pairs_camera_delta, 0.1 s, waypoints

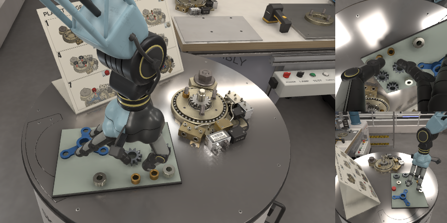R -70 108 625, -5 73 68, -95 -25 19, 27, tips 0 -26 176, 30 122 159, 0 24 178, -30 121 160. Base. Camera 584, 7 -74 -67

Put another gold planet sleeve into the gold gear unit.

position x=-4 y=+17 z=+4 rotation rx=-0.4 ry=+1.0 rz=+1.6 grip=+1 thumb thumb_x=+0 thumb_y=+0 thumb_z=+0 index index_x=+0 index_y=+3 index_z=-3 middle middle_x=+0 middle_y=+0 middle_z=+0 ring ring_x=+0 ring_y=+5 ring_z=-5 | base forward=+1 left=+0 turn_left=+0.0
